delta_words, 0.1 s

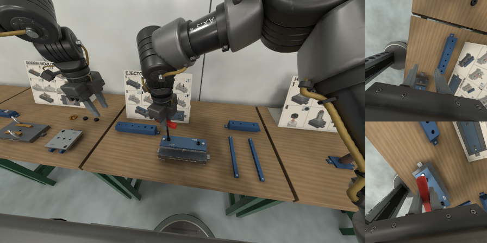R -64 358 329, 0 100 1, 47 -1 88, 18. L -308 293 351, 0 100 0, 14 0 99, 40. Base. Camera 578, 0 72 70, 100 0 0

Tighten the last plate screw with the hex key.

R down 4 cw 10 close 18 L away 1 tipaway 0
